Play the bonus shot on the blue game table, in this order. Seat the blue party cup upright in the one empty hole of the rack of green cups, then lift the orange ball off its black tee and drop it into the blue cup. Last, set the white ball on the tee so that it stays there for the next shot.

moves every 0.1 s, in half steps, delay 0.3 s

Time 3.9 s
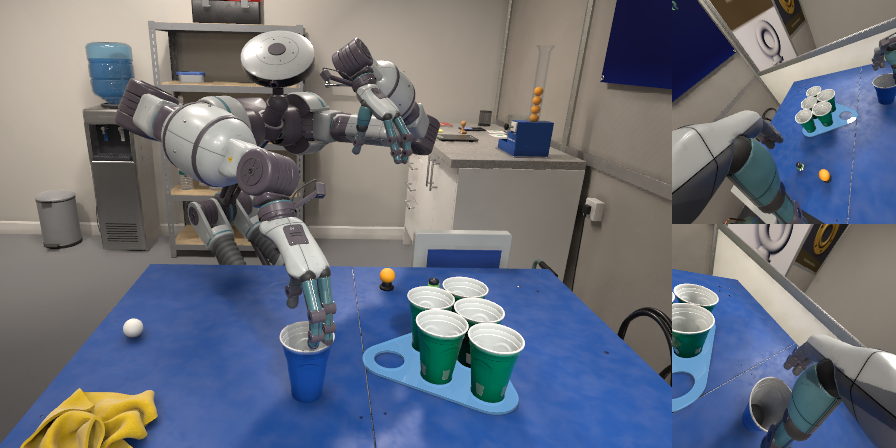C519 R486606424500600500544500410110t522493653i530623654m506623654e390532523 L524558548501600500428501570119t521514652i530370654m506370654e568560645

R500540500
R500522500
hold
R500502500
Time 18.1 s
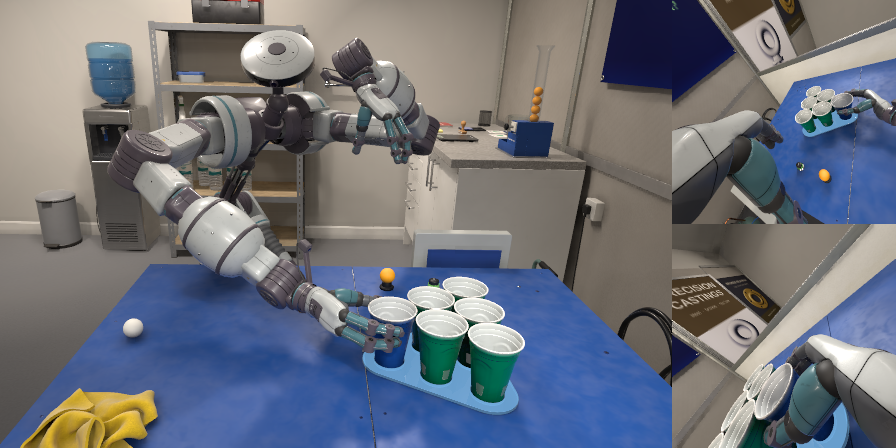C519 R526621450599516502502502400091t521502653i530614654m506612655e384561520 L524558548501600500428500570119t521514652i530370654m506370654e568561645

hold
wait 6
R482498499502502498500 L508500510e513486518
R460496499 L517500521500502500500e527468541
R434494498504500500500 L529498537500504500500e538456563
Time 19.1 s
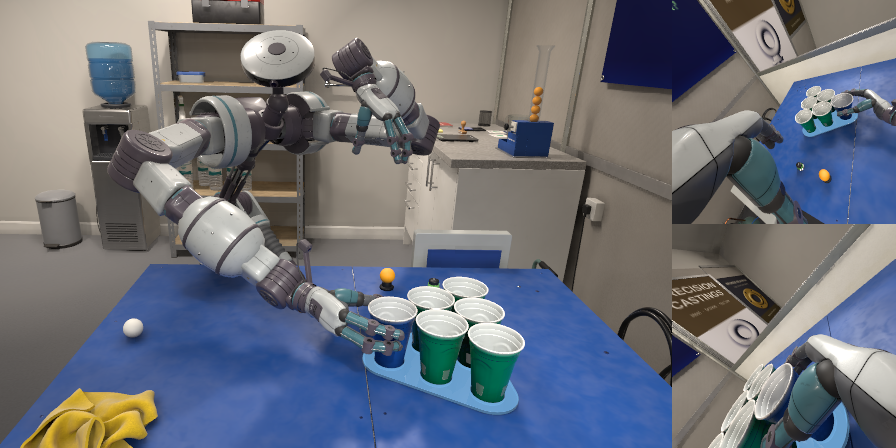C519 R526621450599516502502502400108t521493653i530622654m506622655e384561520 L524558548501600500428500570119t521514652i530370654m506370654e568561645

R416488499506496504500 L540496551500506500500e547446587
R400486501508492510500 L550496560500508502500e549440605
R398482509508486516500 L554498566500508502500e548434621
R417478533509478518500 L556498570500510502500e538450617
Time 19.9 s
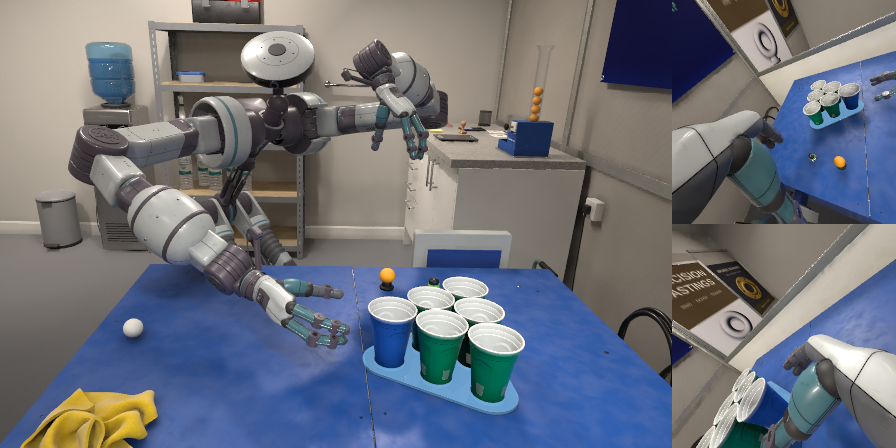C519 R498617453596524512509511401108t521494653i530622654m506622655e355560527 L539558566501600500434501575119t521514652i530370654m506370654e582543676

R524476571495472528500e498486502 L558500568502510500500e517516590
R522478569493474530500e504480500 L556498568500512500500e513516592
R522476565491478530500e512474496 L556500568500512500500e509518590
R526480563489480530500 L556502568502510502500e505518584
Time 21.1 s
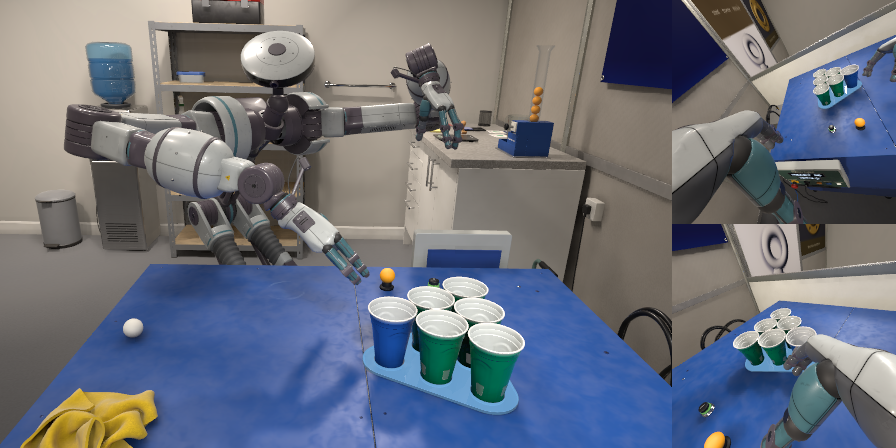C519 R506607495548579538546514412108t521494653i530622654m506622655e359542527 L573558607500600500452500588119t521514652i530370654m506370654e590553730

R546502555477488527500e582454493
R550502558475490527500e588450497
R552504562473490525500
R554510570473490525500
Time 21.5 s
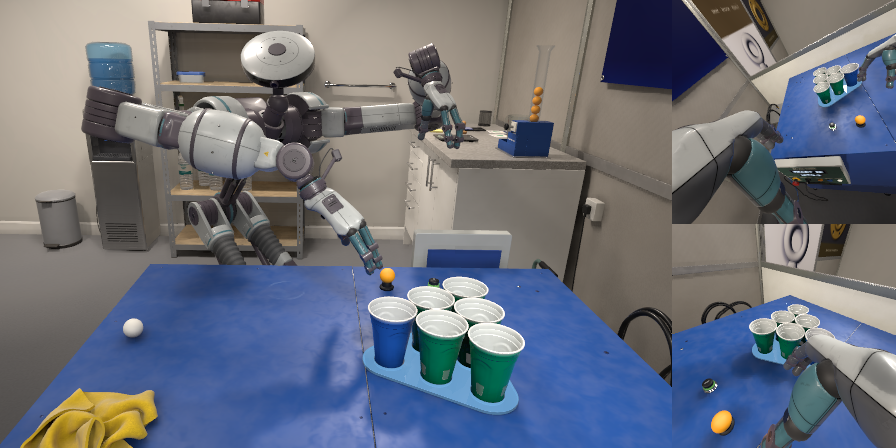C519 R514608506527592527551510415108t521494653i530622654m506622655e375532525 L574558608500600500452500588119t521514652i530370654m506370654e590554731

R556518574473490523500 L502500500
R556534572479492519500
R552550564486494512500e596510501
R535552545492496506500e560540490
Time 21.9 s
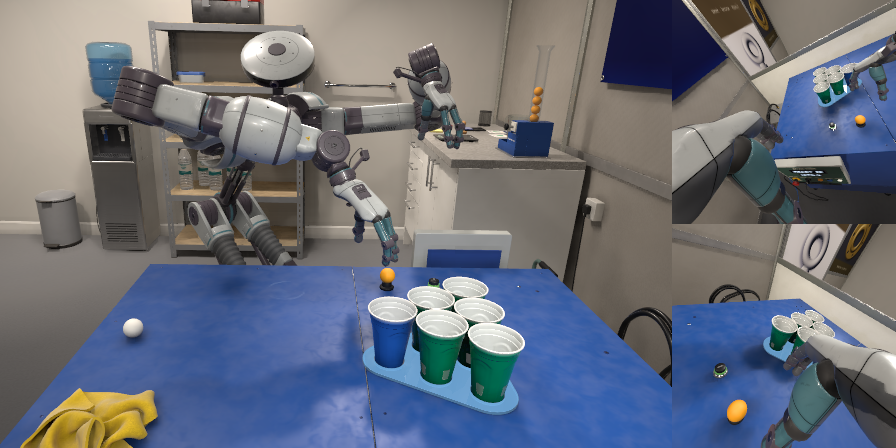C519 R524610518508599510556503417108t521494653i530622654m506622655e397521527 L574558608500600500452500588119t521514652i530370654m506370654e590554731

R519542523e530540489
R506522510
hold
R500500502
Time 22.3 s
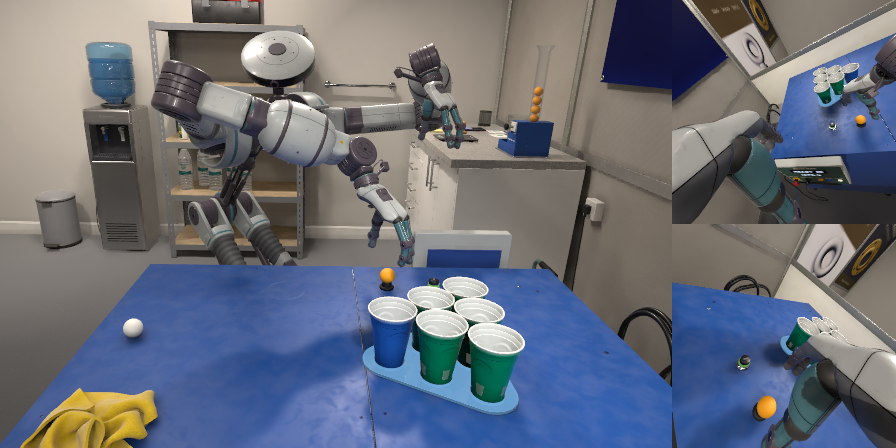C519 R533619530500600500559500419108t521494653i530622654m506622655e412525526 L575558608500600500452500588119t521514652i530370654m506370654e590554731

hold
hold
hold
R498514498t500502500i500498500m500498500
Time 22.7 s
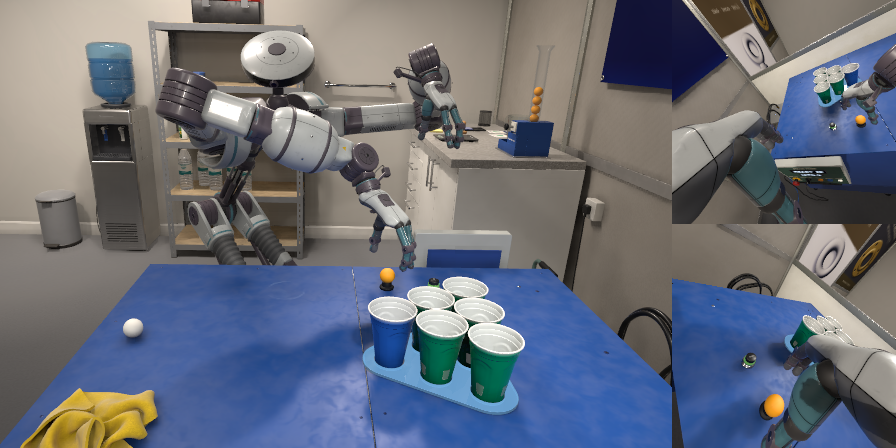C519 R534621531501600500559499419108t521494653i530622654m506622655e412526526 L574558608500600500452500588119t521514652i530370654m506370654e590554731

R498530496t500506500i500494500m500495500
R496546494500500502500t500509500i500491500m500492500
R498552494t500510500i500490500m500490500
R498546498t500510500i500490500m500489500e508526494
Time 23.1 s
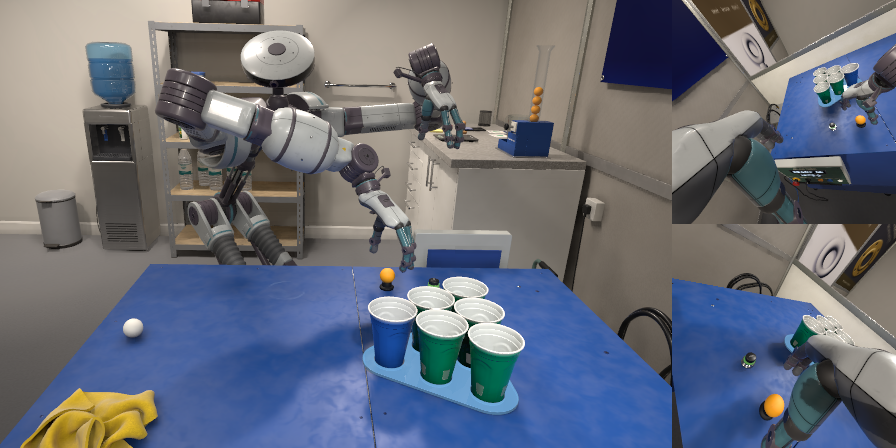C519 R533623530501600500559500419106t521495653i530621655m506621655e413528525 L574558608500600500452500588119t521514652i530370654m506370654e590554731

R498534500t500511500i500490500m500489500e500538490
R500518500t500511500i500489500m500489500
Rt500501500i500499500m500499500
R500500502t500504500i500497500m500499500
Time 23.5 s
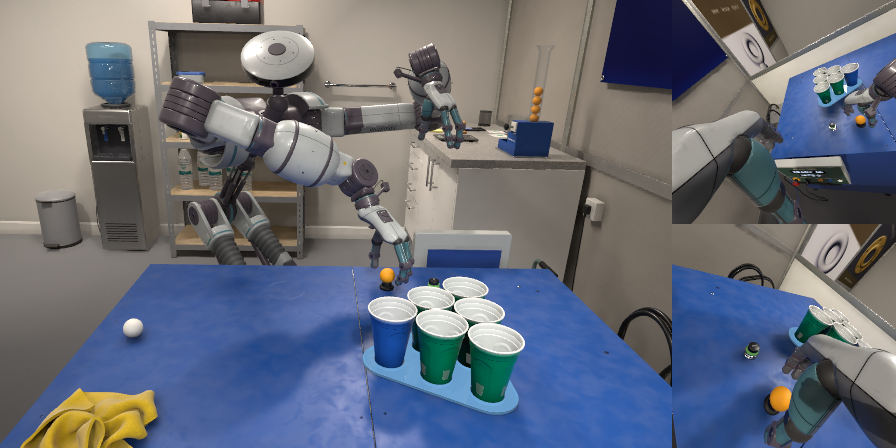C519 R533632529500600500559500419081t522507653i530608655m506609655e414533524 L574558608500600500452500588119t521514652i530370654m506370654e590554731

Rt499500500i500498500m500498500
Rt500504500i500495500m500495500
Rt500499500i500499500m500499500
Rt500504500i500498500m500499500
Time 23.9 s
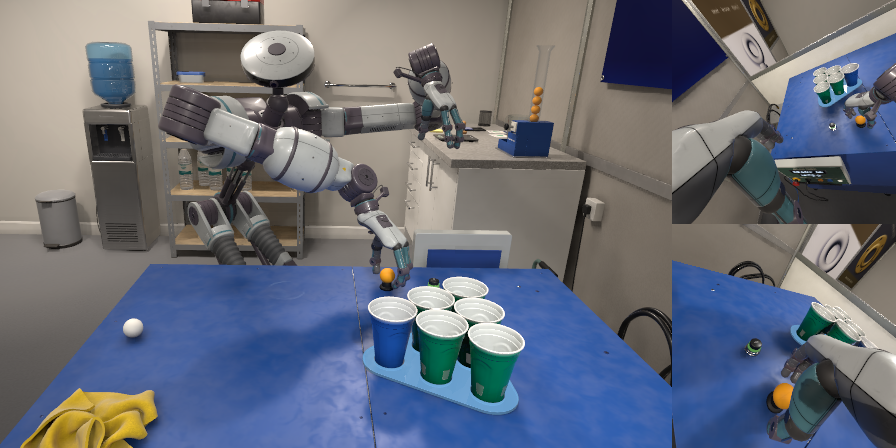C519 R533634529500600500559500419071t522513653i530603655m506604655e414535524 L574558608500600500452500588119t521514652i530370654m506370654e590554731

Rt500501500m500498500
R500502500t500504500i500495500m500494500
Rt500506500i500492500m500492500
Rt500510500i500490500m500490500
Rt500511500i500489500m500489500
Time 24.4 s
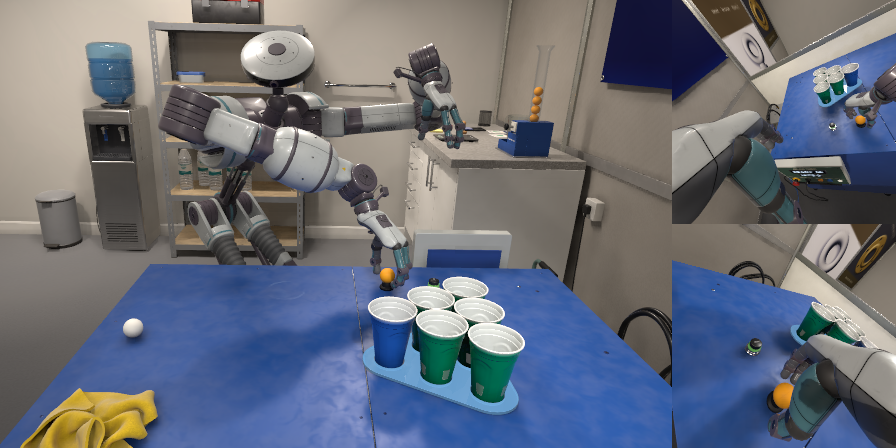C519 R533634529500600500559500419063t521516653i530599655m506600655e414535524 L574558608500600500452500588119t521514652i530370654m506370654e590554731

Rt500511500i500495500m500493500
Rt500509500i500495500m500495500
Rt500503500i500496500m500496500
Rt500500499i500497499m500499499
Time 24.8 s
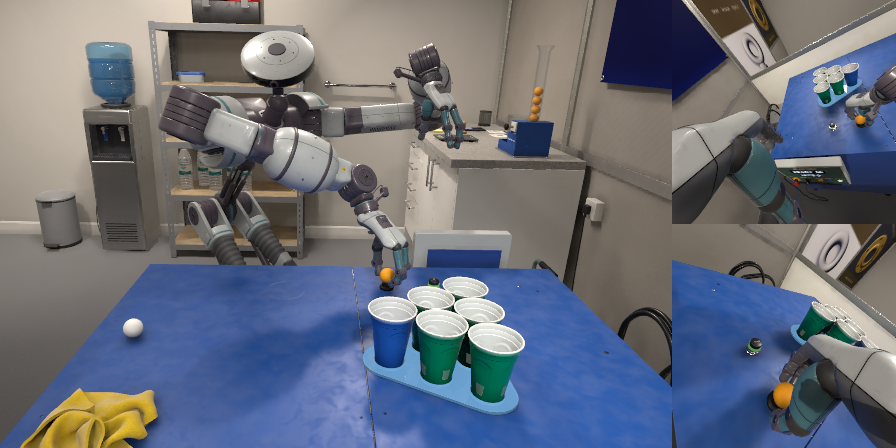C519 R533634529500600500559500419039t521527653i530586655m506587655e414535524 L574558608500600500452500588119t521514652i530370654m506370654e590554731

Rt501504499i500495499m500499499
Rt501509498i500495499m500499499
R500490500i500495499m500498499
R500480500t501509498i500493498m500496499
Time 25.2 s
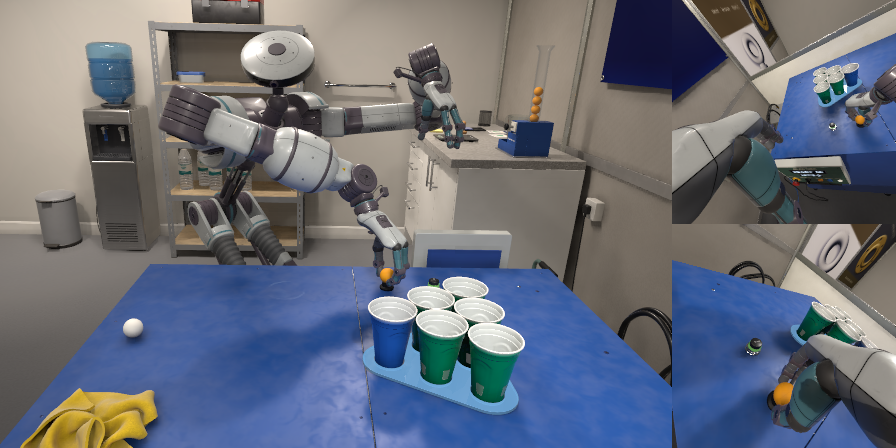C519 R533634529500600500559500419034t521529653i530584655m506583654e414535524 L574558608500600500452500588119t521514652i530370654m506370654e590554731

R500466500
R500460500i500493499
R502462500t501509498
R500472500
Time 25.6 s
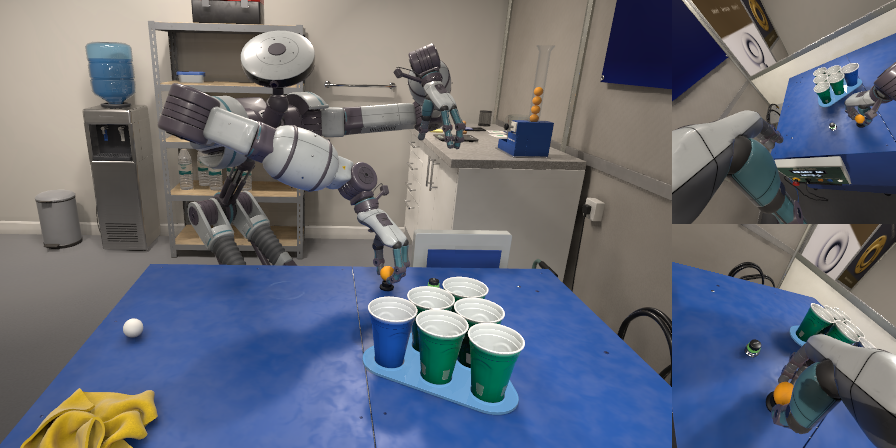C519 R533632529500600500559500419032t521531653i530584654m506583654e413533524 L574558608500600500452500588119t521514652i530370654m506370654e590554731

R500484500
hold
hold
hold
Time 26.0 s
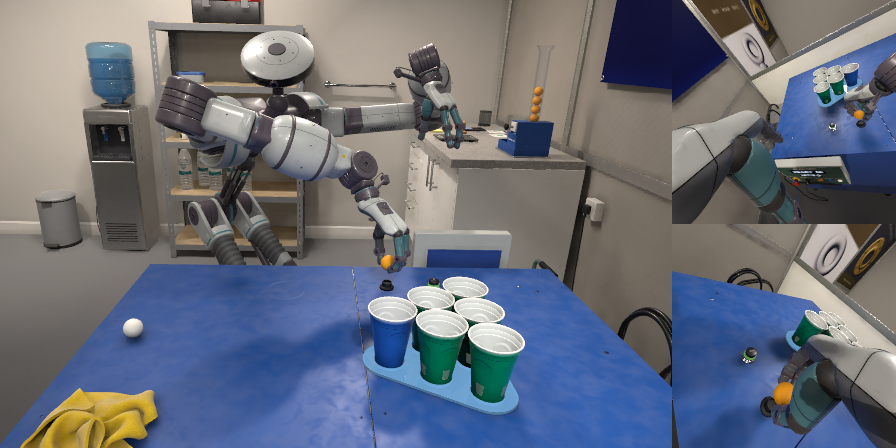C519 R533624529500600500559500419032t522531653i530583655m506582654e412529525 L574558608500600500452500588119t521514652i530370654m506370654e590554731

R500488488
R499472472
R496454448e472494499
R494444428
R493442412500502500500
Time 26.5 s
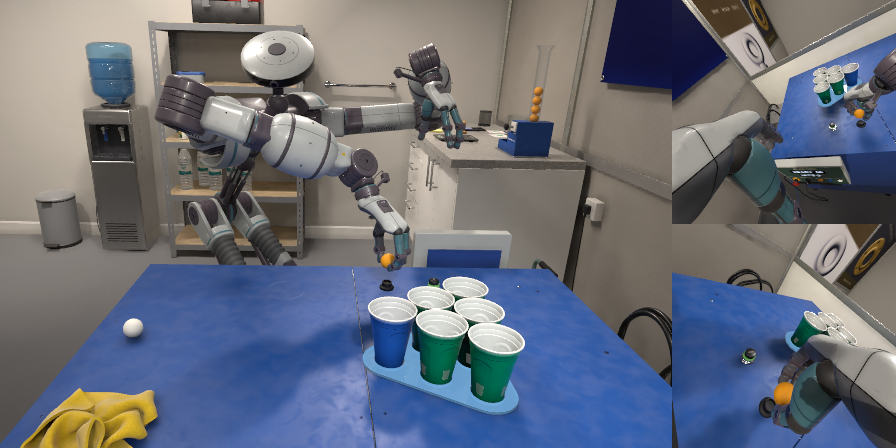C519 R533623528500600500559500419032t522531653i530583655m506582654e411528525 L574558608500600500452500588119t521514652i530370654m506370654e590554731

R495442406
R493448402500502500500
R493452400500502498500
R493462396
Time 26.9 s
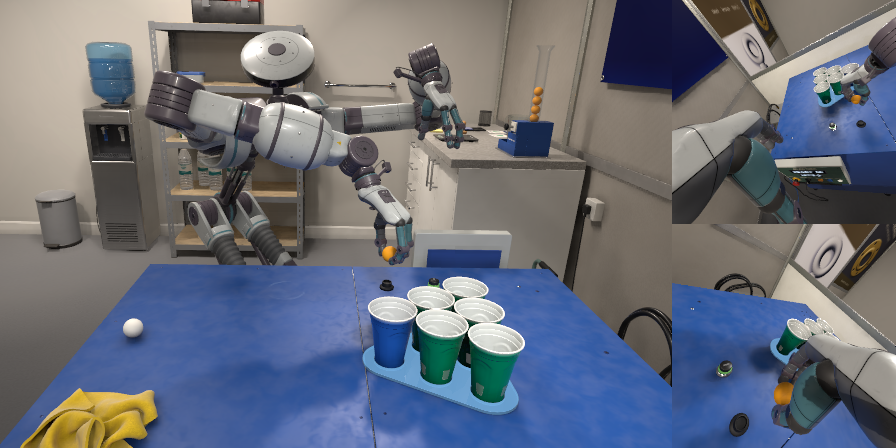C519 R532611512499600500559501419032t522531653i530583655m506582654e404526525 L574558608500600500452500588119t521514652i530370654m506370654e590554731

R493470392e498510496
R493482392498502500500e506518494
R493490390
R493498390498502498500
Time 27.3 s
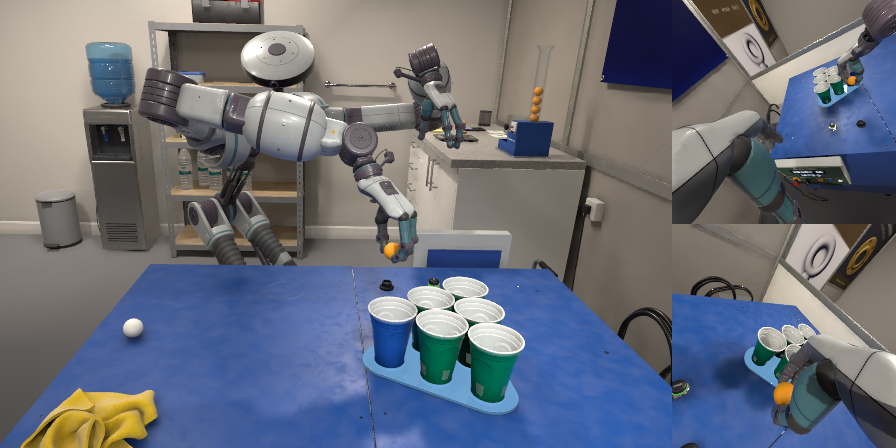C519 R530602491500600501558501419032t522531653i530583655m506582654e402526525 L574558608500600500452500588119t521514652i530370654m506370654e590554731

R491502390498502498500
R491514396
R495524408
R498534438
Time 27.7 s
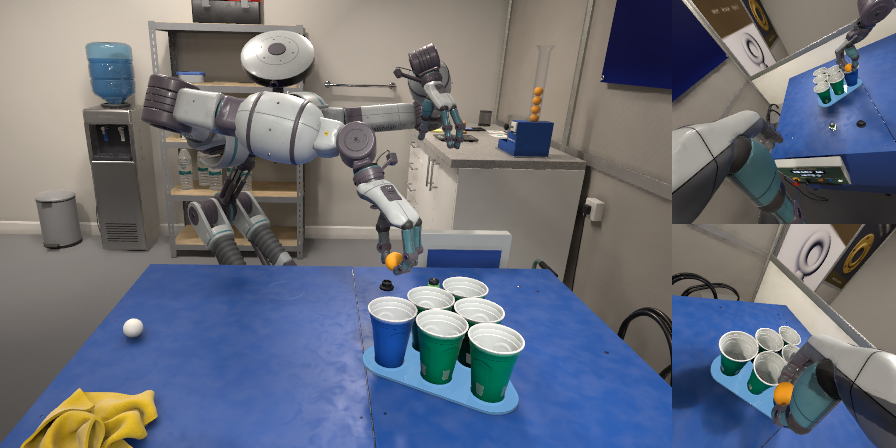C519 R529600470500600501557501418032t522531653i530583655m506582654e404529524 L574558608500600500452500588119t521514652i530370654m506370654e590554731

R499536466
R500524488
hold
R500498502498502500500
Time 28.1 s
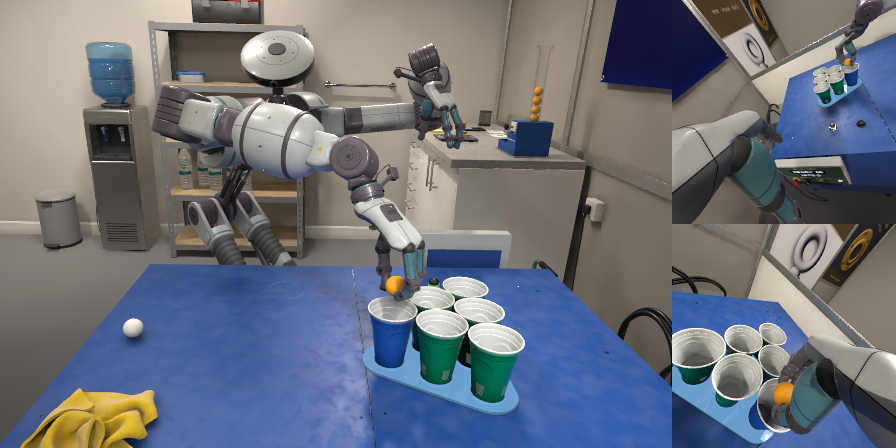C519 R527604451500600502557502418032t522531653i530583655m506582654e410535523 L574558608500600500452500588119t521514652i530370654m506370654e590554731

hold
hold
hold
R500502500t500504499i500497499m500499500
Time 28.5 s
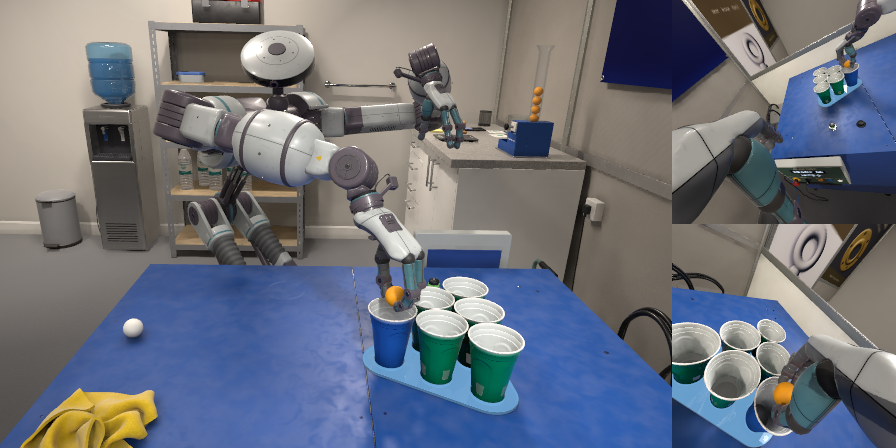C519 R527607450500600501556501417032t522531653i530583655m506582654e411537523 L574558608500600500452500588119t521514652i530370654m506370654e590554731

Rt500499500i500499500m500499500
R500502502i500501500m500501500
Ri500501500
Rt501500500i500501500m500502500
